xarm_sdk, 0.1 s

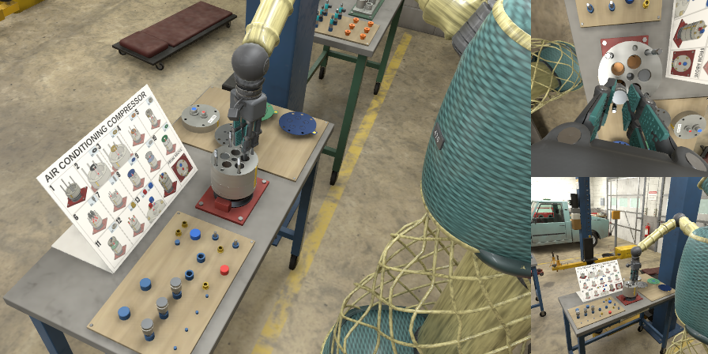R 600 -201 199, 0 1 -100, 74 -67 0, 22. Camera 567 762 991, -2 -72 -69, -100 -4 7
arm.set_servo_cartesian([600.2, -200.9, 199.3, -179.9, -0.5, 47.8])
arm.set_gripper_position(167)

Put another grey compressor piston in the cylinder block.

arm.set_servo_cartesian([600.5, -200.5, 178.8, -180.0, -0.6, 47.8])
arm.set_gripper_position(1)
